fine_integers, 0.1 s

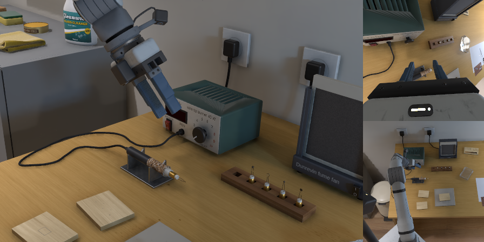R 527 457 115, 55 -19 -81, 47 -74 49, 48. Camera 556 -315 439, 0 91 -41, 100 1 3
52711,45681,11469,25312,8734,6759,4839

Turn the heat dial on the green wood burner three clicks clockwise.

53913,49554,9265,23914,9963,7791,4839
